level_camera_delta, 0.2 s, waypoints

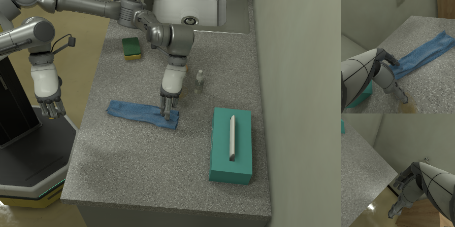R -310 846 636, 0 100 -1, 18 -1 -98, 58, tips 8 -12 132, 25 62 135, 7 61 135, -11 62 132. L 9 965 758, 1 100 3, 19 -3 98, 97, tips 9 10 133, 24 -96 137, 6 -111 135, -12 -41 108. Camera 1003, 1 81 59, 100 -2 0

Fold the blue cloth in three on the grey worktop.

R500500500500500500501t500500500i500500500m500500500 L500500500500500500502t500500500i500498500m500498500r501492507
